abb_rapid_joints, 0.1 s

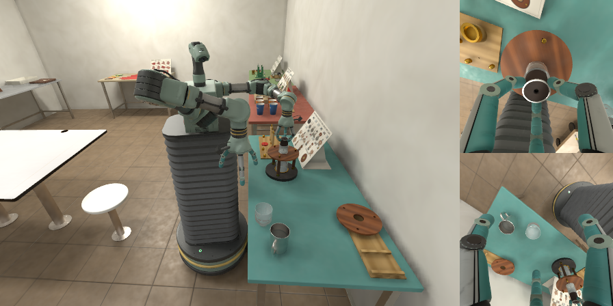R joints 39 133 -48 138 -89 78 80, 172 -472 375, 0 0 -100, 0 100 0, 142, tips 0 -82 147, 71 41 147, -71 41 147. L joints 89 12 -93 88 -124 104 -7, 503 -3 252, 0 0 -100, 64 -77 0, 42, tips 0 29 146, 25 -14 146, -26 -14 146. Torso joints 413. Base. Camera 97 -1179 867, 5 86 -50, 100 -8 -4
T_ROB_R: MoveAbsJ [38.5,133.3,-47.9,137.8,-89.4,78.3,80.3], vmax, fine, tool0;
T_ROB_R: g_MoveTo 142.1;
T_ROB_R: Set_thumb [0.0,-81.8,146.7];
T_ROB_R: Set_index [70.7,40.8,146.7];
T_ROB_R: Set_middle [-70.7,40.8,146.7];
T_ROB_L: MoveAbsJ [88.7,11.6,-93.3,87.5,-124.0,104.3,-6.7], vmax, fine, tool0;
T_ROB_L: g_MoveTo 41.9;
T_ROB_L: Set_thumb [0.0,29.0,146.1];
T_ROB_L: Set_index [24.7,-14.0,146.4];
T_ROB_L: Set_middle [-25.7,-14.2,146.3];
Set_torso [413.5];
Set_base [0.0,0.0,0.0];

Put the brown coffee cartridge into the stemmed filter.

T_ROB_L: MoveAbsJ [88.0,11.6,-93.6,87.6,-124.4,103.7,-6.4], vmax, fine, tool0;
T_ROB_L: g_MoveTo 26.9;
T_ROB_L: Set_thumb [0.0,17.5,142.1];
T_ROB_L: Set_index [11.6,-5.1,141.2];
T_ROB_L: Set_middle [-11.6,-5.5,140.3];
Set_base [0.0,0.1,0.0];
